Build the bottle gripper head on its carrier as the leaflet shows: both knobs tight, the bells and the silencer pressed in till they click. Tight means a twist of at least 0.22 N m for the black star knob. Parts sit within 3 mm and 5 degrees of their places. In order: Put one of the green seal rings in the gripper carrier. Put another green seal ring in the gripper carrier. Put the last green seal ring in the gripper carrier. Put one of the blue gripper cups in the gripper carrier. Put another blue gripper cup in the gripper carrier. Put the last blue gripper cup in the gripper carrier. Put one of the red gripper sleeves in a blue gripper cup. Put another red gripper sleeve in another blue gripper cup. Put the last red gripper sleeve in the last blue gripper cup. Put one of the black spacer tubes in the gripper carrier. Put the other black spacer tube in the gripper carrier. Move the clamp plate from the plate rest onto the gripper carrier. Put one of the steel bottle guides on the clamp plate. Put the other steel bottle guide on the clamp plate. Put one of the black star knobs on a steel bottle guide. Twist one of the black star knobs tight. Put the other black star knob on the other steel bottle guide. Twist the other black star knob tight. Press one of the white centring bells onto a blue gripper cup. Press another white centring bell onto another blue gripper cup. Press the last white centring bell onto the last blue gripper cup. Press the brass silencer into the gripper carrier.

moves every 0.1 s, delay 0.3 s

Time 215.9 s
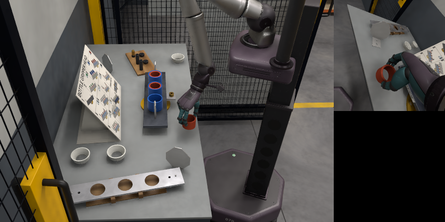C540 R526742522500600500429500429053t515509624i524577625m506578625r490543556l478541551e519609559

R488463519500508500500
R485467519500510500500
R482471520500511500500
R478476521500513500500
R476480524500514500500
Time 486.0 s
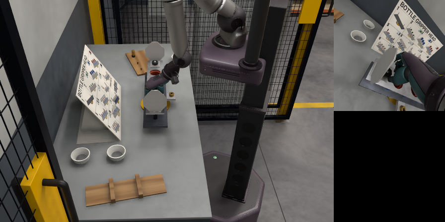C540 R488726532500600500400500503007t501532624i529564626m506545570r490542562l478541556e501589547

Rt511506498i493491497
Rt510507498i495490497
Rt505498500i497500499
Rt503495500i499503500
Rt501494500i500504500
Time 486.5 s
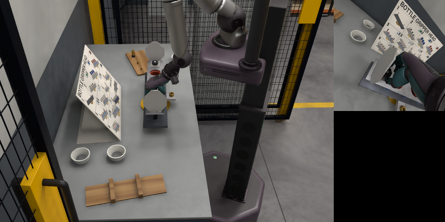C540 R488726532500600500400500503014t511527624i517567626m506545570r490542562l478541556e501589547

Rt497496500i504502500
Rt489500500i510499500
Rt484505500i515495500
Rt485509500i515492500
Rt492509500i508492500
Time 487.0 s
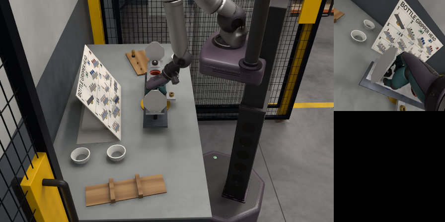C540 R488726532500600500400500502022t512521624i517571626m506545570r490542562l478541556e501589547

Rt501510500i500491499
Rt507511499i494489497
Rt508510499i493489497
Rt508504500i494491498
Rt508503500i493492498
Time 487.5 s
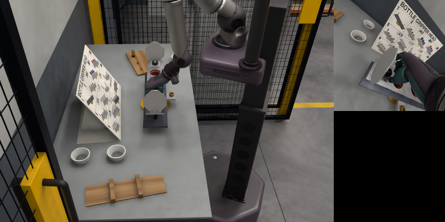C540 R488726532500600500400500503006t498532624i533562626m506545570r490542562l478541556e501589547

Rt509503499i492492497
Rt510504499i492492497
Rt511504498i492492496
Rt511505498i492492497
Rt511507498i493491497
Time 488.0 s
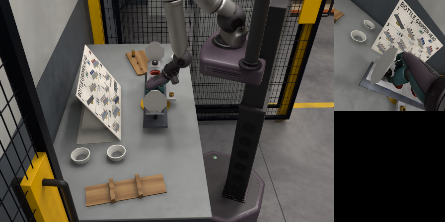C540 R488726532500600500400500502009t502531624i528564626m506545570r490542562l478541556e501589547

Rt509508498i494490497
R502499500
Rt502497500i497502500
Rt501494500i499504500
Rt499495500i502504500
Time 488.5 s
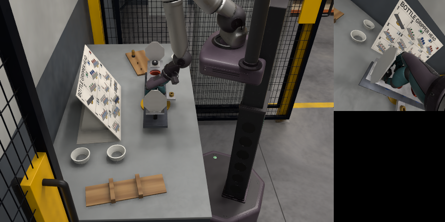C540 R488726532500600500400500503015t513526624i517568626m506545570r490542562l478541556e501589547

Rt492498500i507501500
Rt486503500i514496500
Rt483508500i515492500
Rt489509499i511491499
Rt497510499i502491499
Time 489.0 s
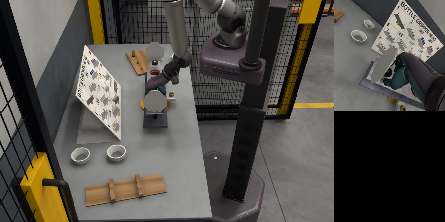C540 R488726532500600500400500502022t509521624i520571626m506545570r490542562l478541556e501589547

Rt505510499i496490498
Rt508510500i493489498
Rt508505500i494492498
Rt508504500i494493498
Rt509503499i494493497
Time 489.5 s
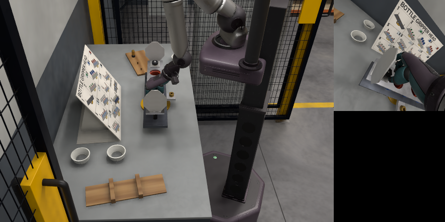C540 R488726532500600500400500503004t499534624i532561625m506545570r490542562l478541556e501589547

Rt510503499i493493497
Rt511503499i492493497
Rt511504498i491493497
Rt511506498i492492497
Rt510508498i494491497
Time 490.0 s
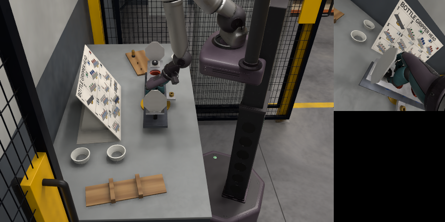C540 R488726532500600500400500502009t503530624i527564626m506545570r490542562l478541556e501589547

Rt508509498i496490497
Rt503498500i497501500
Rt502495500i499504500
Rt500495500i500504500
Rt495497500i505502500
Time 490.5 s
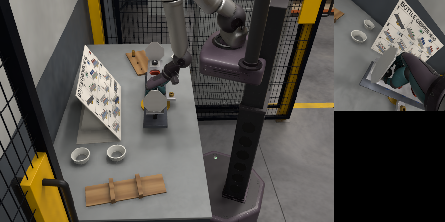C540 R488726532500600500400500502016t514526624i516568626m506545570r490542562l478541556e501589547

Rt488501500i512498500
Rt484506500i516494500
Rt485509500i513492500
Rt494509499i506491499
Rt503510499i498490498
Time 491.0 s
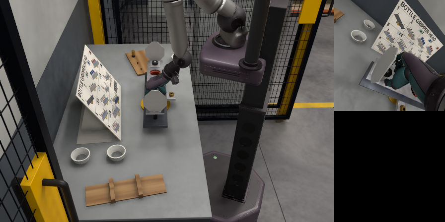C540 R488726532500600500400500503021t506522624i524570626m506545570r490542562l478541556e501589547

Rt508511499i493489498
Rt509506500
Ri494492498
Rt508504500i494493497
Rt509503499i493493497
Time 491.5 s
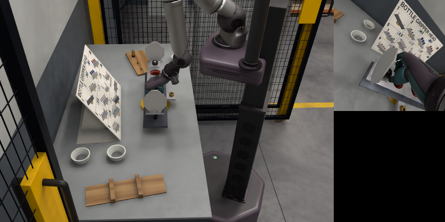C540 R488726532500600500400500503004t499534624i531561626m506545570r490542562l478541556e501589547

Rt511504499i492494497
Rt512504498i492493497
Rt512506498i492492497
Rt511507498i493491497
Rt510509498i495490497
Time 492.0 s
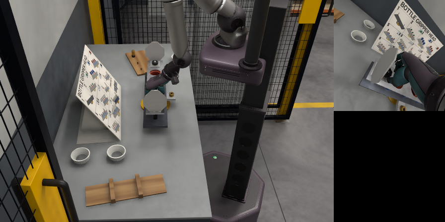C540 R488726532500600500400500502011t504529624i525565626m506545570r490542562l478541556e501589547

Rt504499500i496500500
Rt502497500i498502500
Rt501495500i499504500
Rt498497499i502503499
Rt491500500i509500500
